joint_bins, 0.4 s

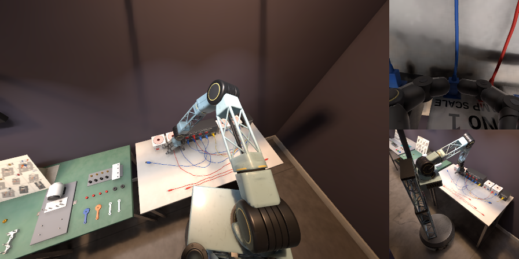R joints -13 74 31 97 -95 26 -10, 622 416 933, 17 13 -98, -52 85 2, 9, tips 0 -18 157, 30 120 161, 0 15 160, -30 126 155. Torso joints 849. Base. Head 6 53. Camera 14 211 1993, 60 6 -80, 10 -100 0

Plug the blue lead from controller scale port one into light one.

128 127 127 130 118 126 138 16 128 114 136 128 128 128 128 150 144 128 128 129 128 128 128 128 128 128
